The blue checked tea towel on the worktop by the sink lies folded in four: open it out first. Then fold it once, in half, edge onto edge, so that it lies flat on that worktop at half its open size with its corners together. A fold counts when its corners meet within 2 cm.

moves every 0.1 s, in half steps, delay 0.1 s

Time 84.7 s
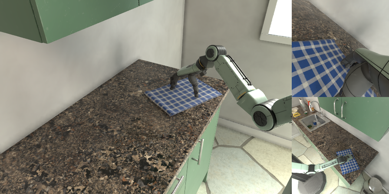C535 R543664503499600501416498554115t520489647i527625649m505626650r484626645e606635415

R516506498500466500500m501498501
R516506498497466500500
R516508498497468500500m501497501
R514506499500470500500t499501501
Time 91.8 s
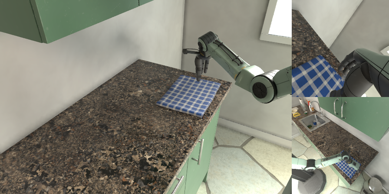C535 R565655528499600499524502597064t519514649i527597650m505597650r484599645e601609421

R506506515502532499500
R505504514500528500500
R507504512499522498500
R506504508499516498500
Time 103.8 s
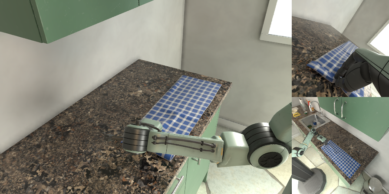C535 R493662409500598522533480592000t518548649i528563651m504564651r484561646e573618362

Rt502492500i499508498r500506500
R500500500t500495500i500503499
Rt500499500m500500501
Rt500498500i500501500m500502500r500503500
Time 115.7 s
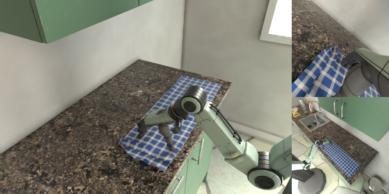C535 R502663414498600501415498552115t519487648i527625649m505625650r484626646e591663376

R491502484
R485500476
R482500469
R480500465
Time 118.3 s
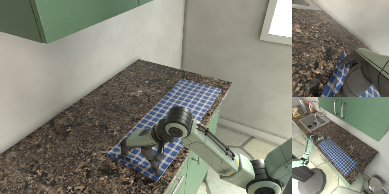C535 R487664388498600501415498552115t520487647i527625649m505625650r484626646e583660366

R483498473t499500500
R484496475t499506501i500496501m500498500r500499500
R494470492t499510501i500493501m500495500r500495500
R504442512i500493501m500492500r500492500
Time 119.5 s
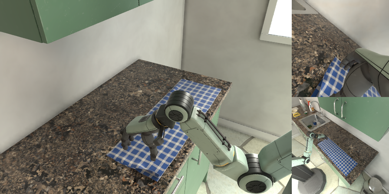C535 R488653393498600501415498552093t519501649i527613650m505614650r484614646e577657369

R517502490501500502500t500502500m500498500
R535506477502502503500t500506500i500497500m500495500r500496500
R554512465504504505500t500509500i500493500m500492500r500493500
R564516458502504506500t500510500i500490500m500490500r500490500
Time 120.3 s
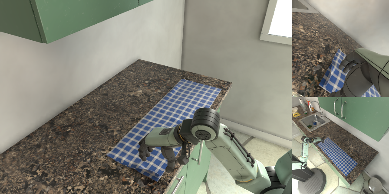C535 R503659384493600504417492555072t520510649i527602650m505600650r484602646e594666363

R500518500500500500500t500510500i500494500m500496500
R502510499500500503500t500501500i500499500m500499500
R502504499t500504500i500498500m500498500
R500506500501500502500t500498500m500501500
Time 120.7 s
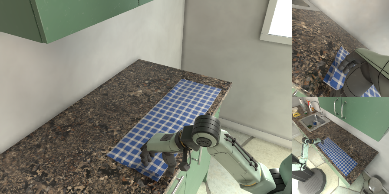C535 R503664383493600504417492555064t519516649i527598650m505598650r484599646e598667362

Rt500497500
Rt500497500
Rt500497500
Rt500497500
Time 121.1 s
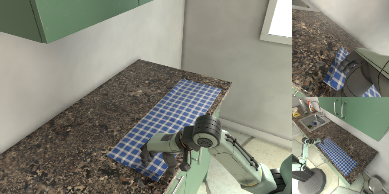C535 R503664383493600504417491555065t519515648i527598650m505599650r484599646e598667362

hold
R500504500498500494500t500496500
R498502501496500491500
R498500501495500494500
hold
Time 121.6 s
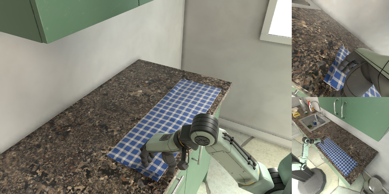C535 R503664383497600502416496555067t519512648i527598650m505599650r484599646e595666363

Rt500502500
hold
hold
hold
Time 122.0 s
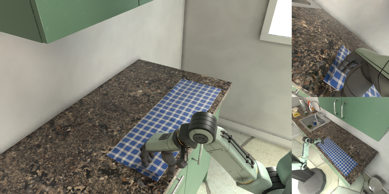C535 R503664383497600501416497555067t519512648i527598650m505599650r484599646e595666363

R498500501t500502500i500499500m500498500r500498500
Rt500503500m500499500
R497500502t501510500i500495500m500497500r500495500
R495500504501500502500t500503500i500498500r500498500
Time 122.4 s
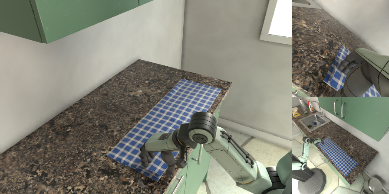C535 R503664384498600501416497555065t519514648i527598650m505598650r484598646e594666363

R495500504t500504500i500495500m500495500r500496500
R495500504t500502500i500496500m500495500r500496500
R495500504t500505500m500499500r500495500
R495500504t501516498i500491498m500497499r500495500
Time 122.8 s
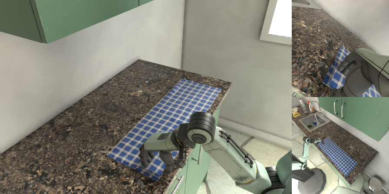C535 R502664384497600502416497555054t520520649i527593650m505593650r484593646e594666363

R495500504499500498500t500501500i500496500m500497500r500498500
R495500504498500497500t499500500i500496500m500495500r500496500
R494498505498500497500t499499501i501497501m500496501r500495500
R494498505m500495500r500494500
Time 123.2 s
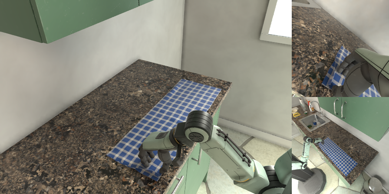C535 R501664385498600501416498555043t520526648i527587650m505589650r484589646e593665364

R495500504i500495500m500495500r500495500
R497500502t500504500i500496500m500495500r500496500
R497500502t500504500i500495500m500495500r500496500
R495500504t500504500i500496500m500495500r500496500
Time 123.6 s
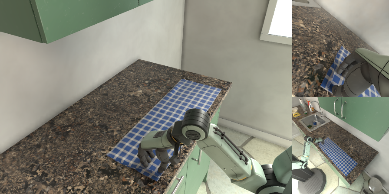C535 R499664386499600500416499555035t520529649i527581650m505583650r484582646e591664364

R494500502t500504500i500495500m500495500r500495500
R494500502t500505500m500495500
R495500504t500505500i500496500m500495500r500496500
R495500504t500505500i500496500m500495500r500496500
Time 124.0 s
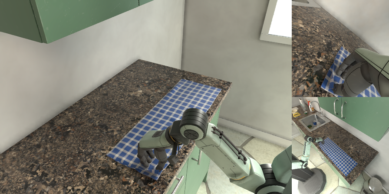C535 R498664387499600500416499555025t519533649i527576650m505577650r484577646e590664365

R495500504t500505500i500495500m500495500r500495500
R495500504t500505500i500495500m500495500
R495502504501500502500t500506500i500495500m500495500r500495499
R497502502t500506500i500496500m500496500
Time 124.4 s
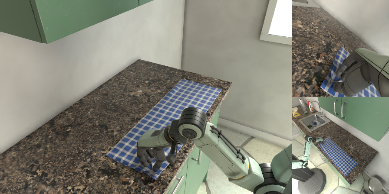C535 R497664387499600500416499555014t520538649i527571650m505571650r484572646e589664365

R497500502t500506500i500495500m500496500r500495500
Rt500507499i500493499m500495499r500496500
R497502502t500507499i500493499m500494499r500496500
Rt500506499i500493499m500495500r500495500
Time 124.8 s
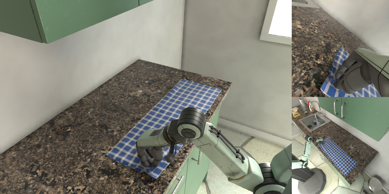C535 R496664388498600501416498555002t520544649i527566651m505566650r484566646e589663365

Ri500494499m500495500r500495500
Rt500506499m500494499r500495500
Rt500507499m500495499r500496500
Rt501505499i500499500m500498499
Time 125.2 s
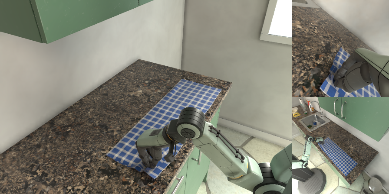C535 R496664388498600501416498555000t519546649i528560650m505562651r484561645e589663365

Rt502518494i499491497m501494497
Rt504530488i498483493m501490495
Rt504536484i498480491m501487494
hold
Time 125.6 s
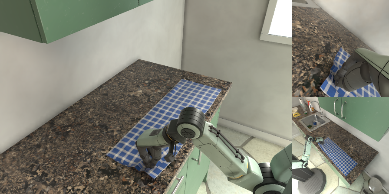C535 R496664388498600501416498555000t519548649i527558649m505562651r484558646e589663365

hold
Rt506535484
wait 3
R499488506
R498470514499500498500
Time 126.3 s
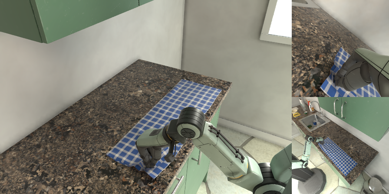C535 R496664388498600501416498555000t518549649i527558649m504561651r484558646e589663365

R491456529
R485450541499498498500
R483456542
R486466538499498498500
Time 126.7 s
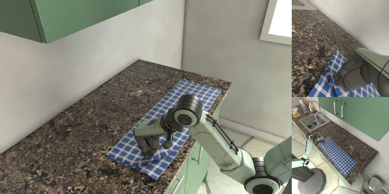C535 R494655394499600500416499554000t518549649i527558649m504561651r484558646e582659369

R488478528
R494486519
R497490510
hold
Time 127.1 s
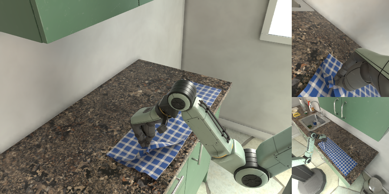C535 R492650401500600499416500554000t518549649i527558649m504561651r484558646e576655374

hold
hold
R495492516
R488484538501498502500
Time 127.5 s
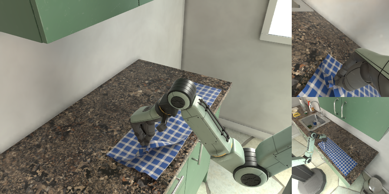C535 R492649401500600500416500554000t518549649i527558649m504561651r484558646e576655374

R479474560500496500500
R474468576
R469466582500498500500
R466470582501496502500
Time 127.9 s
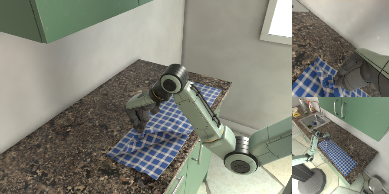C535 R487643415500600499414501552000t518549649i527558649m504561651r484558646e571649381

R465476580
R461482583501498502500
R456490582501496502500
R451498578501496502500
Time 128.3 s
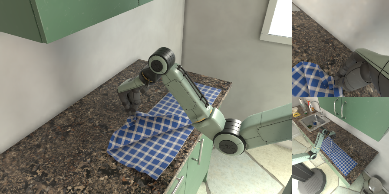C535 R478639434501600499413501549000t518549649i527558649m504561651r484558646e564639393

R445506575501496502500
R441512568502496503500
R441520558502496503500
R439524549501496504500
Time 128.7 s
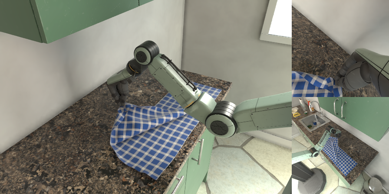C535 R466640450501600499411501546000t518549649i527558649m504561651r484558646e559628402

R441526538501496504500
R447524529502496503500
R457520519
R468514511502498503500
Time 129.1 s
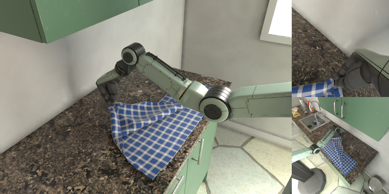C535 R454646458501600499410501543000t518549649i527558649m504561651r484558646e553615407

R481510504
hold
hold
hold
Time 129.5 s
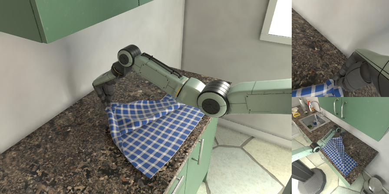C535 R451648459500600500410500543000t518549649i527558649m504561651r484558646e551610408

hold
hold
hold
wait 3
R491502487
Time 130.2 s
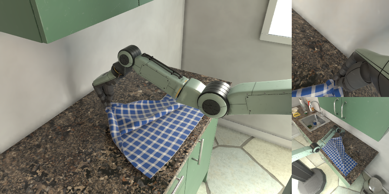C535 R451648459500600500410500543000t518549649i527558649m504561651r484558646e552611407

R478504474
R465508459504498505500
R456510450505498511500
R455514446505498514500
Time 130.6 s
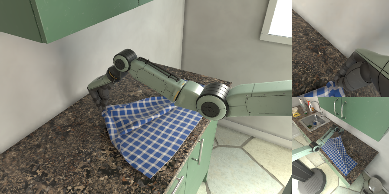C535 R445649452497600501409497542000t518549649i527558649m504561651r484558646e550611404

R455516446506498515500
R454518447506498515500
R452522451506498515500
R451530459506498515500
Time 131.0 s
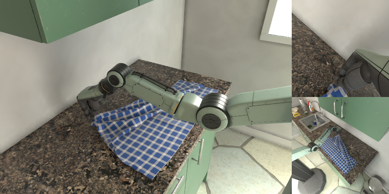C535 R434653441486599506410485540000t518549649i527558649m504561651r484558646e548616397

R452536468506496518500
R460534482507496520500
R471528494506498518500
R483520500505498514500
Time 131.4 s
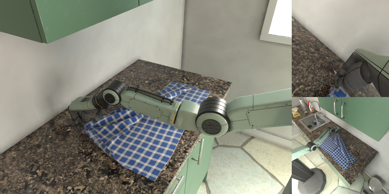C535 R423660435474596510411472537000t518549649i527558649m504561651r484558646e547617392

R491514501504500512500
hold
hold
hold
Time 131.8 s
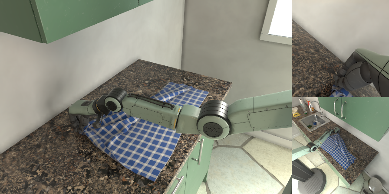C535 R421662436468594512413466536000t518549649i527558649m503561651r484558646e548619391

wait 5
Rt505533485i499483492r500501500
Rt504522491i499491496m502495496r499504500
Rt502504497i500505500m502504498r500508500
Rt501493500i501510501m501509499r500508500
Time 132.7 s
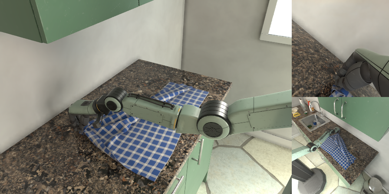C535 R421662436468594512413466536000t518549649i526559650m504561651r484559646e548619391

Rt501491500i501509500m501508499r500509500
Ri501508500
Ri500503499
Rt500499500i500501500
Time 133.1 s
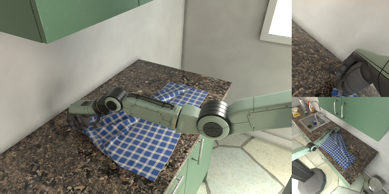C535 R421662436468594512413466536009t519542648i527569650m505570649r484570645e548619391

Rt500498500i500502500m500502500r500503500
Rt500496500i500505500m500504500r500505500
R500500500
hold
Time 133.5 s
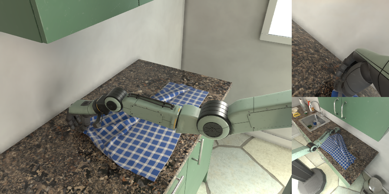C535 R421662436468594512413466536016t519539648i527573650m505574649r484574645e548619391

R500494500t500498500i500502500m500502500r500502500
R503478498t500495500i500505500m500505500r500505500
R512460499t500491500i500508500m500508500r500508500
R531450505499508496500m500507500r500507500
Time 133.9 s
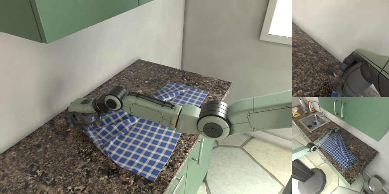C535 R422659436468594512413466536024t519535648i527578650m505578649r484578645e548619391

R545450511497516492500
R548460515497518492500
R543472515499516491500
R533480511500512493500
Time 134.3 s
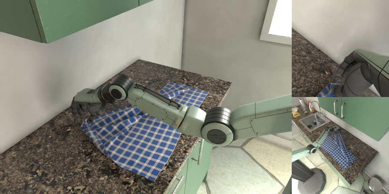C535 R431649438473595514417470546036t519529648i527583650m505583649r484584645e551625390

R522488506499508496500
hold
hold
hold
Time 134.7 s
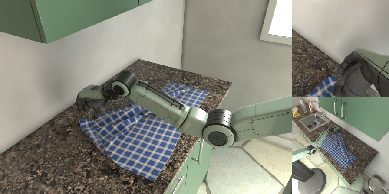C535 R435647439476596514418472550036t519529648i527583650m505583649r484584645e553627390

R500498500
hold
hold
hold
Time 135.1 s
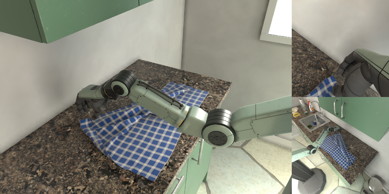C535 R435647439476596514418472550036t519529648i527583650m505583649r484584645e552627390

hold
R505496504496506498500t500496500i500504500m500504500r500504500
R512492506489512495500t500493500i500507500m500507500r500507500
R520486510484518495500t500490500i500510500m500510500r500510500
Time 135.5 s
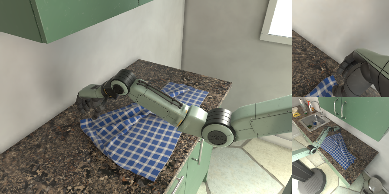C535 R436646440477597513419474553039t519527648i527585650m505585649r484586646e552626390

R527484513482524493500t501489500i500511500m500511500r500511500
R528480514481528491500t501489500i500511500m500511500r500511500
R525480514479526491500t500491500i500508500m500508500r500508500
R521484512482522493500
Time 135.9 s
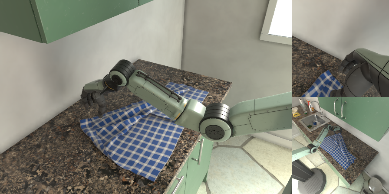C535 R442643442484599502430487570066t520514648i527599650m505599649r483599646e550622392

R519486509485518493500
R515490507489514495500
R509492506493510498500
hold
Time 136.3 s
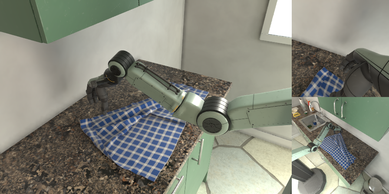C535 R445640444487599494439497579072t519510648i527601650m505601649r483602646e548618394

R503498500
hold
hold
R500502500
R500510500e498508501
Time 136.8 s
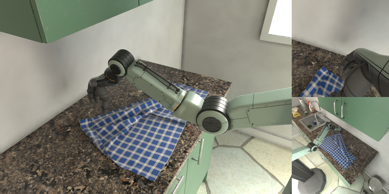C535 R446640444487599493440498580072t519510648i527601650m505601649r483602646e548617395

R500524500e498522501
R500538500e500534500
R500546500e502540499
R500542500e500538500
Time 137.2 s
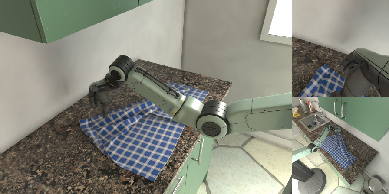C535 R446646444487599493440498580072t519510648i527601650m505601649r483602646e548621395

R502536499e500536500
R502532499e500534500
R500532500e498532501
R500532500e497532500
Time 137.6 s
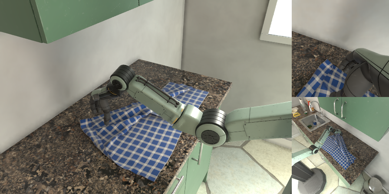C535 R446655444487599493440498580072t519510648i527601650m505601649r483602646e549630395

R500532500e498534501
R502526499e496532501
R502514499e496522501
R500502500500500500500
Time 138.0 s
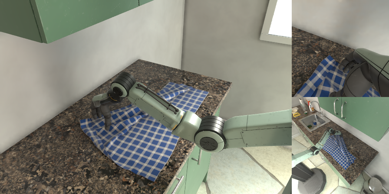C535 R446661444487599493440498580072t519510648i527601650m505601649r483602646e548637395

hold
hold
hold
R499510498
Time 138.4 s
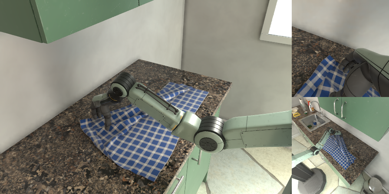C535 R446661444487599493440498580072t519510648i527601650m505601649r483602646e548638395

R498518497
R492514493
R488504487
R479498478
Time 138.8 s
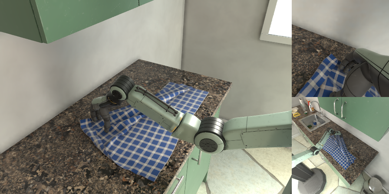C535 R445664443487599493440498580072t519510648i527601650m505601649r483602646e548638394

R472498471
R469498468
R470500470
R470500470
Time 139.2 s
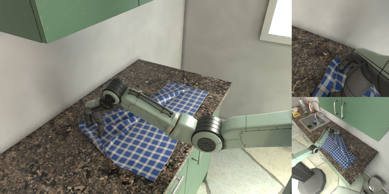C535 R439664437488599493440498580072t519510648i527601650m505601649r483602646e545634391

R469498471
R470500470
R469498468
R470500470
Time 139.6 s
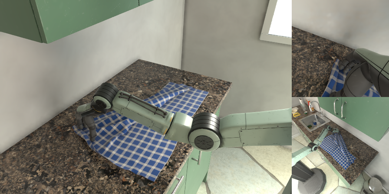C535 R432664430488599493440498580072t519510648i527601650m505601649r483602646e541628388

R469500471
R469500471
R472492471
R482464479
